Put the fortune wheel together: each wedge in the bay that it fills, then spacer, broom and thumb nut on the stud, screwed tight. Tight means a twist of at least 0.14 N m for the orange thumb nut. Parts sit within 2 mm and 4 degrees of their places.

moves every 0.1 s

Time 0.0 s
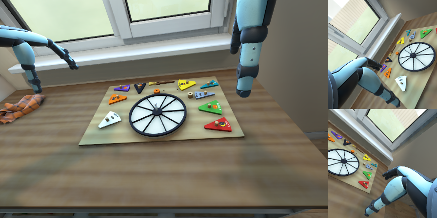C544 R520522288501600501533499594081t513490603i518589604m503589605e578480226 L434532317501600501470501405081t513510603i518411604m503410605e375530263 E519523

R501499499 L500498498
E499510
E498536
R500498498 E496569
E494596
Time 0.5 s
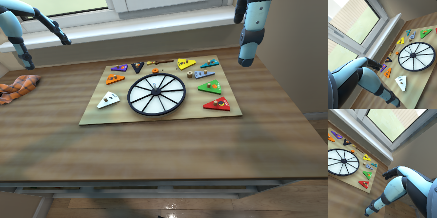C551 R521520290501600500532499595081t513490603i518589604m503589605e579478229 L434530319501600501471501404081t513510603i518411604m503410605e375528264 E519534

E493606
E493595
E495566
hold
hold
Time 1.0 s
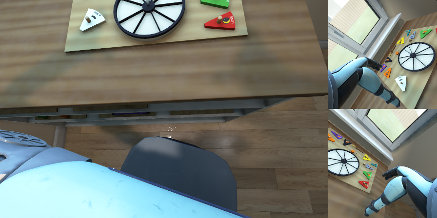C576 R519511298501600500530499595081t513490603i518589604m503589605e579469238 L432521325501600501473501404081t513510603i518411604m503410605e375519269 E517557

hold
hold
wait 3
B503501506
B509504521
B516507538
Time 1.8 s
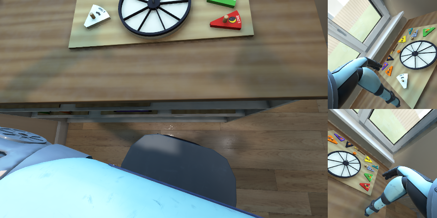C576 R518511302500600501528499596081t513490603i518589604m503589605e579469243 L431521327501600501475502403081t513510603i518411604m503410605e375519272 E517557

B521510551
R499500502 B525512560
L499499499 B526513562
B524512558
B520510548
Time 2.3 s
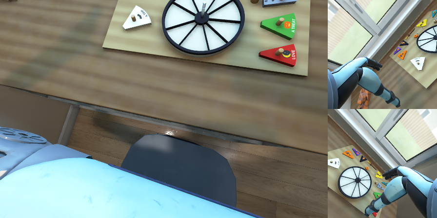C577 R516512301501600500527500596081t513490603i518589604m503589605e579469240 L428522325501600501476501403081t513510603i518411604m503410605e374520268 E517557

B514506533
B506503515
hold
hold
hold
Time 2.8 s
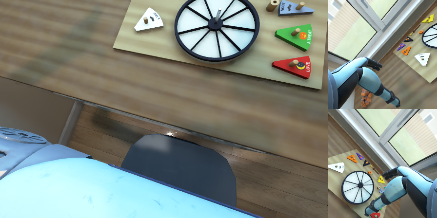C577 R516514300501600501530499595081t513490603i518589604m503589605e576472241 L429524327501600501473502404081t513510603i518411604m503410605e371523272 E517557

hold
hold
hold
hold
E499499
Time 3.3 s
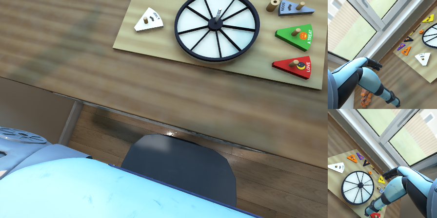C576 R522508298501600500528499596081t513490603i518589604m503589605e583465240 L435517323501600501475501403081t513510603i518411604m503410605e378515266 E517557

E487484
E466457
E445430
E437420
E448433
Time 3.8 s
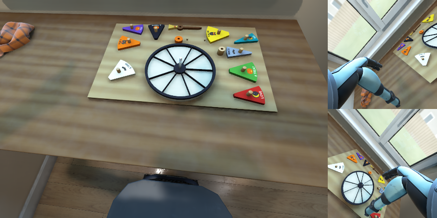C565 R504518299501600501511499599081t513490603i518589604m503589605e573475252 L413528309501600501492501400081t513510603i518411604m503410605e367526243 E504541

hold
hold
hold
hold
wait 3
R504500501500499500500i500499500
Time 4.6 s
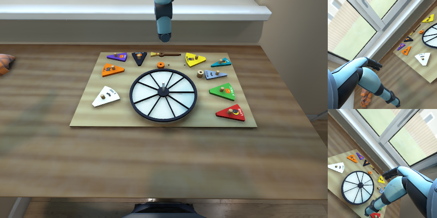C558 R501516297501600501503499600081t513490603i518589604m503589605e574474255 L410526299501600501500501400081t513510603i518411604m503410605e369524230 E500535

R508502504500498500500t500509503i500495502m500497501e507507509
R512504507500498500500t500502501i500499501m500498500e513512513
R516507509500497500500t500506501i500494501m500493500e517516515
R520511512500495500500t500504500i500496500m500491500e522521517
R524513514500495500500t500507500i500495500m500494500e526525517
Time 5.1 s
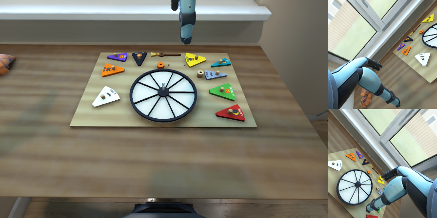C558 R508521301501600501497500600073t513496605i518581607m503583605e583481262 L410527299501600501500501400081t513510603i518411604m503410605e369524230 E500535

R529516515500494500500t500504500i500495499m500495500
R533518517500493500500t500505500m500494500
R532519517500493500500t500504500m500495500
R529521516500494500500t500506500i500495499m500494500
R528523515500494500500t500509500i500492500m500495500
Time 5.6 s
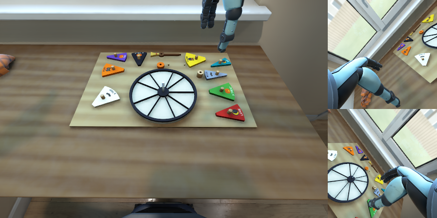C558 R524531311500600501485500599059t513503605i518575606m503575606e599493263 L410526299501600501500501400081t513510603i518411604m503410605e369525229 E500535

R527524515500493500500t500506500i500490500m500493500
R525526516500493500500t500509500i500492500
R524528516500494500500t500505500i500496500m500493500
R523529514500494500500t500505500i500495500
R521530511501495500500t500503500m500494500
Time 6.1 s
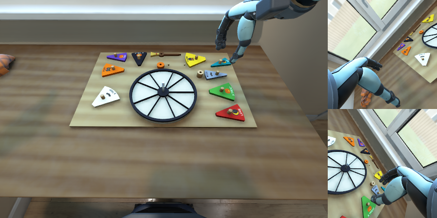C558 R537547319500600500472500596039t513513605i517564606m504566606e610505261 L410526299501600501500501400081t513510603i518411604m503410605e369525229 E500535

R520530510501495500500t500504500m500495500
R519530509500495500500t500502499i500498499m500498499
R516530508500496500500t500509498i500494498m500497499
R513529507500496500500t500502500i500500499m500499500
R509526505500497500500i500501500
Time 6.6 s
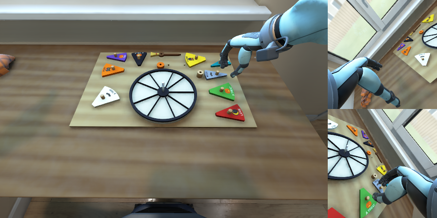C558 R546564325500600500464500593027t513520604i517558604m504561605e616514260 L410526299501600501500501400081t513510603i518411604m503410605e369525229 E500535

R507522503500498500500
R507518502501498500500
R506515502
R505510501500499500500
R503506500
